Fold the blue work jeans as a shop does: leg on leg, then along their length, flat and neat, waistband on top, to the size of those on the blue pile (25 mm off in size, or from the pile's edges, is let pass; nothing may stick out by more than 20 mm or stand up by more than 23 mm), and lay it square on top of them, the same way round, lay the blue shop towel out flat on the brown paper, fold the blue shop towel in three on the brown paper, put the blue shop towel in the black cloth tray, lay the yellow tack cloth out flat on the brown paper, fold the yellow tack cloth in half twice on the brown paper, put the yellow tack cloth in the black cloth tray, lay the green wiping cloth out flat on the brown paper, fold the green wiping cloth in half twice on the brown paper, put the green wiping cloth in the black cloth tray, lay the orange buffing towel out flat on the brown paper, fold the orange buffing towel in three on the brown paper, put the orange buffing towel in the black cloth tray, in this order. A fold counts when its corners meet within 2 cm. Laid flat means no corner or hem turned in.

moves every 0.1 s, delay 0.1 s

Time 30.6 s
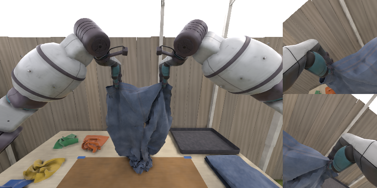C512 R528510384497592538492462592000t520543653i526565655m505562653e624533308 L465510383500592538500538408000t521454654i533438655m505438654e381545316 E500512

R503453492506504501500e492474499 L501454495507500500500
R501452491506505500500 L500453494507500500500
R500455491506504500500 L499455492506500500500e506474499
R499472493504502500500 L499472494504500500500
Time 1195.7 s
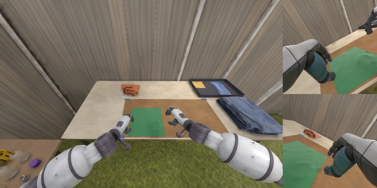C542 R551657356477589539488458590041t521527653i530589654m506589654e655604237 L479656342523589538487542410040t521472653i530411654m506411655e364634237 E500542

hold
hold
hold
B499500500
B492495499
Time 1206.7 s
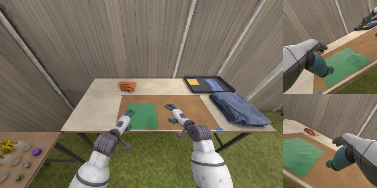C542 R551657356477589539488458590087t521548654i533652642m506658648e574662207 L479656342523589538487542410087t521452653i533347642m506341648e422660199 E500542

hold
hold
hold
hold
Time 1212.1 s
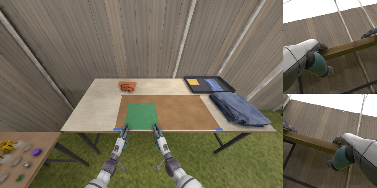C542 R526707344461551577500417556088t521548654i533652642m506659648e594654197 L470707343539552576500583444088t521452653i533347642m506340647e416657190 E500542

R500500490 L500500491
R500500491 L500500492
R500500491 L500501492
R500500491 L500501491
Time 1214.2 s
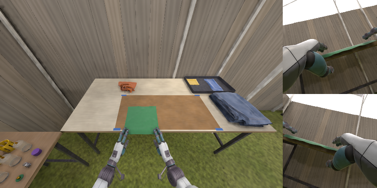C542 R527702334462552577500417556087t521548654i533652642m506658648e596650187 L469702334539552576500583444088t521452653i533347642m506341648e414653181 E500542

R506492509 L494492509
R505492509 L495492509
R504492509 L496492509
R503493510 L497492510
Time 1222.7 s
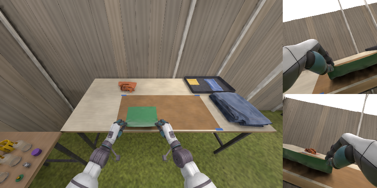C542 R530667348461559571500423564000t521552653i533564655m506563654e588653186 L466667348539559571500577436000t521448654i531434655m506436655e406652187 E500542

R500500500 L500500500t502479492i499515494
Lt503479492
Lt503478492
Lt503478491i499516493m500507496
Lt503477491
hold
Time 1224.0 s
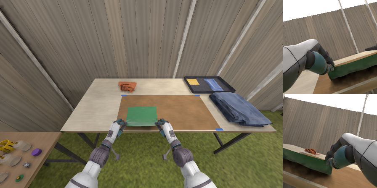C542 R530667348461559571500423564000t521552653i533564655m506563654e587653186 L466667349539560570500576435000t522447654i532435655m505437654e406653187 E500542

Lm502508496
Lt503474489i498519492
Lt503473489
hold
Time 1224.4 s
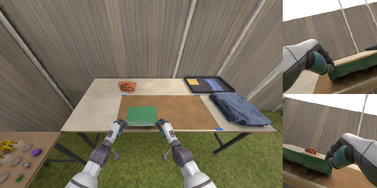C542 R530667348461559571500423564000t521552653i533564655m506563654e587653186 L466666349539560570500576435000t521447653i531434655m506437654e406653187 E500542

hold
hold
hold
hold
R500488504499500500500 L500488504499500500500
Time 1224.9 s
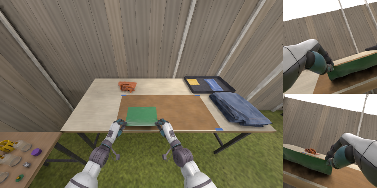C542 R530667348461559571500423564000t521552653i533564655m506563654e587653186 L466666349539560570500576435000t521447653i530434655m506437654e406653187 E500542

R499475508497500500500 L500475508498500500500
R499469509497500500500e474510505 L500469510497500500500
R500471508497500500500 L500472509497500500500
R500471509497500500500 L501471509497500500500
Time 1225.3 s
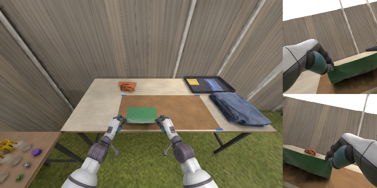C542 R529658351461561569500425566000t521553653i533564655m506563654e581656187 L466658351539561568500574433000t521447653i530434655m506437654e405653190 E500542

R500469510497500500500 L501470509497500500500
R500471508e485507515 L500471508
R500471507498501500500e498504517 L500470507498500500500
R500471506498501500500e510503520 L500470506498500500500
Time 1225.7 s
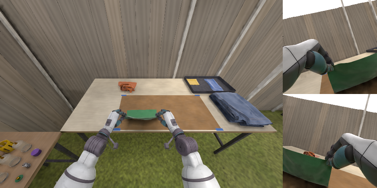C542 R529645354461564566500428569000t521553653i533564655m506563654e573659193 L466645355539564566500572430000t521447653i530434655m506437654e404655197 E500542

R501470506498500500500 L500470506498500500500
R501470506497500500500e501505522 L500470506498500500500e494502523
R500467506498500500500e507503525 L500468506498500500500
R499470505498500500500e514500525 L500470505498500500500
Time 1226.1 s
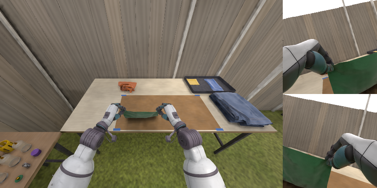C542 R530632357461566564500431572000t521553653i533564655m506563654e575661202 L466632357539566564500569428000t521447653i530434656m506437655e402656206 E500542

R500472504 L501470504498500500500
R500469503499500500500 L501469503
R500472503 L499473503499500500500
R499482502499500500500 L499483502499500500500
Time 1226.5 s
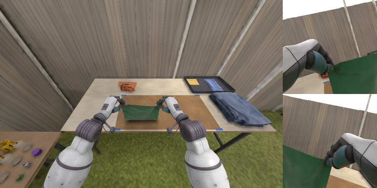C542 R529619359461568562501432574000t521553653i533564655m506563654e578662214 L466619360539568562500567426000t521447653i530434656m506437655e401657217 E500542

R500494501 L500494501
hold
hold
hold
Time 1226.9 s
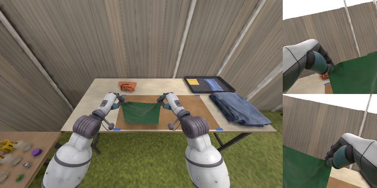C542 R530615360461568562501433574000t521553653i533564655m506563654e578662218 L466615360539569561500567425000t521447653i530434656m506437655e400657221 E500542

hold
hold
hold
hold
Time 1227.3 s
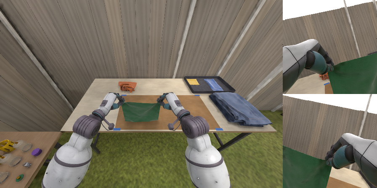C542 R530615360461568562500433574000t521553653i533564655m506563654e578662218 L466615360539569561500567426000t521447653i530434656m506437655e400657221 E500542

hold
hold
hold
hold
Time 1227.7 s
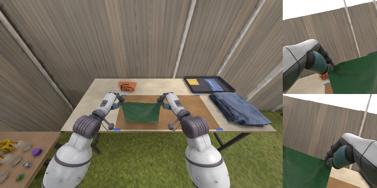C542 R530615360461568562500433574000t521553653i533564655m506563654e578662218 L466615360539569561500567426000t521447653i530434656m506437655e400657221 E500542

hold
hold
hold
hold
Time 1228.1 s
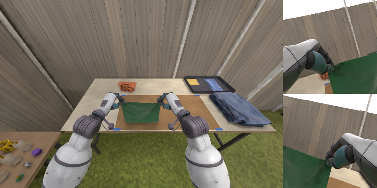C542 R530615360461568562500433574000t521553653i533564655m506563654e578662218 L466615360539569561500567426000t521447653i530434656m506437655e400657221 E500542

hold
hold
hold
hold
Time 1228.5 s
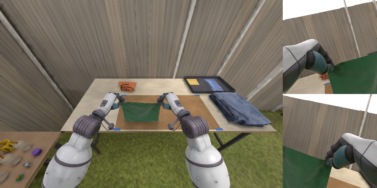C542 R530615360461568562500433574000t521553653i533564655m506563654e578662218 L466615360539569561500567426000t521447653i530434656m506437655e400657221 E500542

hold
hold
hold
hold
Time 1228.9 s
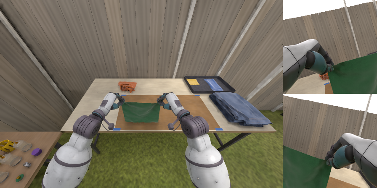C542 R530615360461568562500433574000t521553653i533564655m506563654e578662218 L466615360539569561500567426000t521447653i530434656m506437655e400657221 E500542

hold
hold
hold
hold
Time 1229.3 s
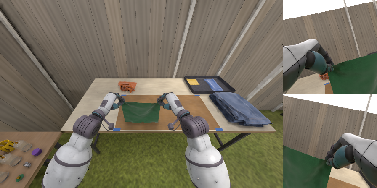C542 R530615360461568562500433574000t521553653i533564655m506563654e578662218 L466615360539569561500567426000t521447653i530434656m506437655e400657221 E500542

hold
hold
hold
hold
hold
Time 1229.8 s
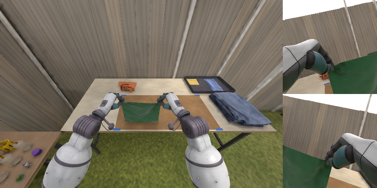C542 R530615360461568562500433574000t521553653i533564655m506563654e578662218 L466615360539569561500567426000t521447653i530434656m506437655e400657221 E500542

hold
hold
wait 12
R499507508 L499507508
R499514516 L499514516
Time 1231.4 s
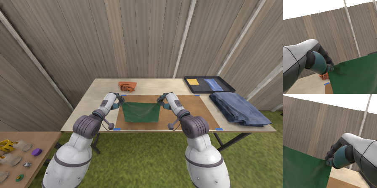C542 R530615360461568562500433574000t521553653i533564655m506563654e578662218 L466615361539569561500567426000t521447653i530434656m506437655e400657221 E500542

R500517520 L500517520
R500516520 L500516521
R500515520 L500515520
R500514519 L500514519
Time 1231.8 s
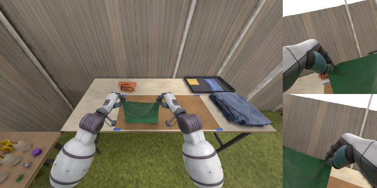C542 R529622368461568562500433574000t521553653i533564655m506563654e578663221 L466622369539569561500567425000t521447653i530434656m506437655e401657225 E500542

R500514520 L500513519
R500514521 L500513520
R500514521 L500514520
R501514520 L500514520
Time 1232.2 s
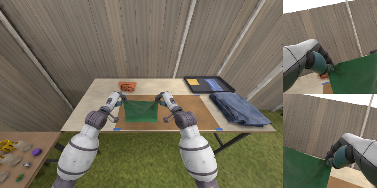C542 R529628378461568562500433574000t521553653i533564655m506563654e578663227 L466628378539569561500567425000t521447653i530434656m506437655e402658230 E500542

R501513520 L500514520
R500513520499500500500 L500514520499500500500
R500513520 L500514520
R500514520 L499514520
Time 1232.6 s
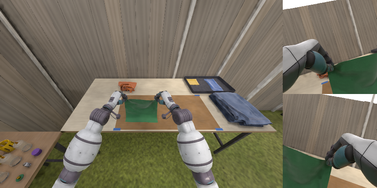C542 R529634387461569561500434575000t521553653i533564655m506563654e579662233 L466634387539569560500566425000t521447653i530434656m506437655e403658236 E500542

R500515519 L499514520
R500514519 L500514520
R500514520499500500500 L500514520499499500500
R500515520 L500515520
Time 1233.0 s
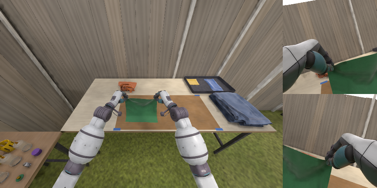C542 R530641395461569561500434575000t521553653i533564655m506563654e579662239 L466641396539569560500566425000t521447653i530434656m506437655e403657242 E500542

R500515520 L500515521
R500515520 L499515520
R500514520499500500500 L499514520
R500514519 L500515519499500500500
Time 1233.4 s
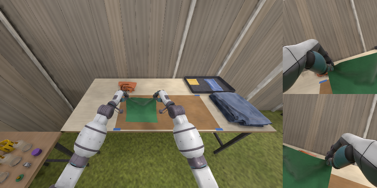C542 R530647404461570560500435576000t521553653i533564655m506563654e580661246 L466647405539570560500565424000t521447653i530434656m506437655e405657249 E500542

R500514519 L500515519
R501514518 L500513518
R501508512 L500508511
hold
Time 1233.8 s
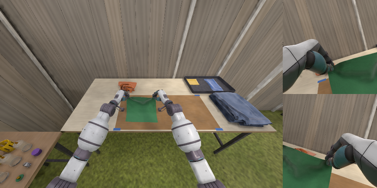C542 R530653412461570559500435576000t521553653i533564655m506563654e580659253 L466653413539570559500564423000t521446653i530434656m506437655e406655255 E500542

hold
hold
L500500500
hold
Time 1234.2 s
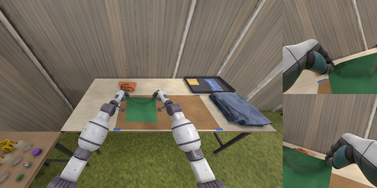C542 R530653413461570560500435576000t521553653i533564655m506563654e580659254 L466653413539570559500564424000t521446653i530434656m506437655e406655256 E500542

hold
L500500501
hold
hold
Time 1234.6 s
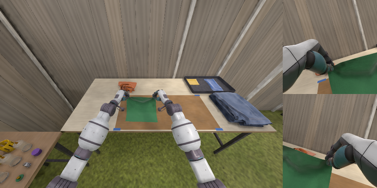C542 R530653413461570560500435576000t521553653i533564655m506563654e580659253 L466654413539570559500564424000t521446653i530434656m506437655e406655256 E500542

hold
hold
hold
hold
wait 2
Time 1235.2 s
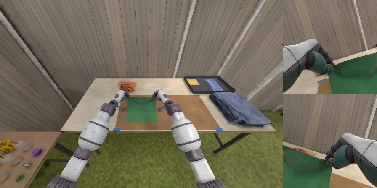C542 R530653413461570560500435576000t521553653i533564655m506563654e580659253 L466654413539570559500564424000t521446653i530434656m506437655e406655256 E500542

hold
hold
hold
hold
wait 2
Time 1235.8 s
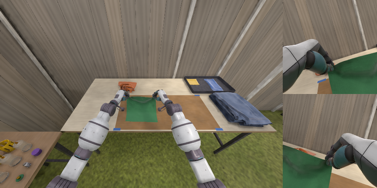C542 R530653413461570560500435576000t521553653i533564655m506563654e580659253 L466654413539570559500564423000t521446653i530434656m506437655e406655256 E500542

hold
hold
hold
hold
hold
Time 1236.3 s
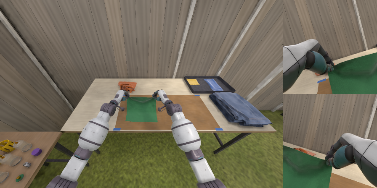C542 R530653413461570560500435576000t521553653i533564655m506563654e580659253 L466654413539570559500564423000t521446653i530434656m506437655e406655256 E500542

hold
hold
R500505494 L500504495
R500510487 L500509491
R501511483 L501511489
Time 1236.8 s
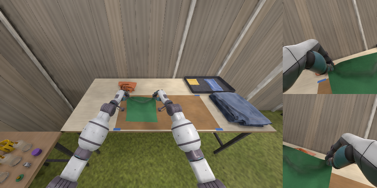C542 R530654412461570560500435576000t521553653i533564655m506563654e580659252 L466654413539570559500564424000t521446653i530434656m506437655e406655255 E500542

R501509484 L501508489
R501510485499500500500 L501509488
R500512485 L500511487499500500500
R500511485 L500510487
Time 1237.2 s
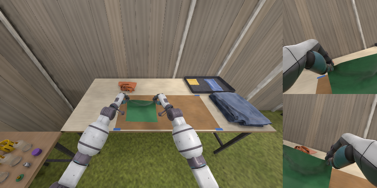C542 R530659405461570559500436577000t521553653i533564655m506563654e581660245 L466659408539570559500564423000t521446653i530434656m506437655e406657250 E500542

R500511484499500500500 L500510485499500500500
R500511485 L500511484
R500510485 L500510485499500500500
R500510486499500500500 L499511486
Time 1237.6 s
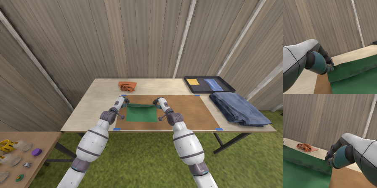C542 R530664398461571559500437577000t521553653i533564655m506563654e582661238 L466663401539571559500563423000t521446653i530434656m506437655e406658243 E500542

R500512486 L499512486499500500500
R500512486499500500500 L500513486
R500513486 L501512486499500500500
R500512486499500500500 L501512485
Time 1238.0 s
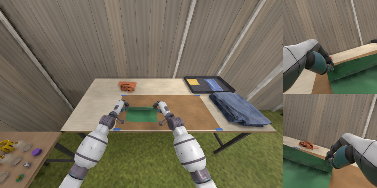C542 R530669391461572558500437578000t521553653i533564655m506563654e582662231 L466668395539572558500563422000t521446653i530434656m506437655e406659236 E500542

R500512485 L500512486499500500500
R500512486499500500500 L500513486
R500512486 L500512486499500500500
R500513486499500500500 L501513486
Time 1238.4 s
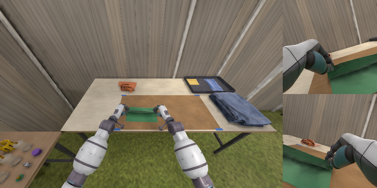C542 R530674385461572557500438579000t521553653i533564655m506563654e583662225 L466674389539572557500562421000t521446653i530434656m506437655e406659230 E500542

R500513486498500500500 L501512487498500500500
R500513487498500500500 L500513487
R500511488498500500500 L500512488498501500500
R500508492 L500507493
